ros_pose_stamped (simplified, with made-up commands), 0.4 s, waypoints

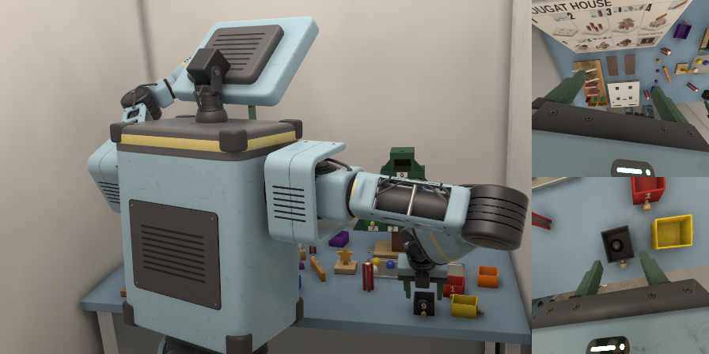R 294 -367 64, 40 12 -91, 28 -96 0, 62. L 480 296 414, 0 0 -100, 0 -100 0, 110. Base. Camera -937 -794 765, 78 55 -28, 55 -83 -8
right_pose: {position: {x: 0.2945, y: -0.3667, z: 0.0638}, orientation: {x: -0.966, y: -0.140, z: -0.213, w: 0.030}}
right_gripper: {position: 0.0622}
left_pose: {position: {x: 0.4796, y: 0.2964, z: 0.4138}, orientation: {x: 1.000, y: 0.001, z: 0.000, w: 0.000}}
left_gripper: {position: 0.1100}
base: {forward: 0.0000, left: 0.0000, turn_left: 0.000}

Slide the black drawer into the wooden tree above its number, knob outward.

right_pose: {position: {x: 0.3008, y: -0.3652, z: 0.0250}, orientation: {x: -0.964, y: -0.153, z: -0.214, w: 0.033}}
left_pose: {position: {x: 0.4799, y: 0.2965, z: 0.4136}, orientation: {x: 1.000, y: 0.001, z: 0.000, w: 0.000}}
base: {forward: 0.0002, left: 0.0000, turn_left: 0.000}
